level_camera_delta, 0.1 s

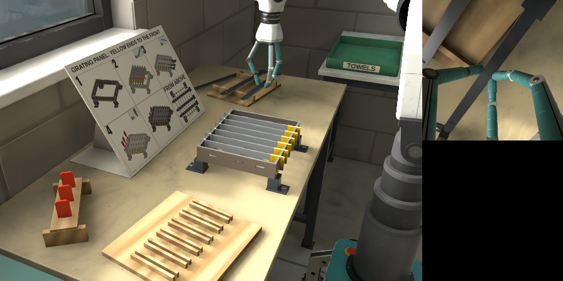R 184 503 1269, 0 100 -3, 90 -1 -43, 11, tips 0 -23 199, 1 4 198, -8 4 197. Base. Camera 569, 0 49 87, 100 0 0

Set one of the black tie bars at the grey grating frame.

R500502477500495501499t500524492i488475489m513489494 B500500500
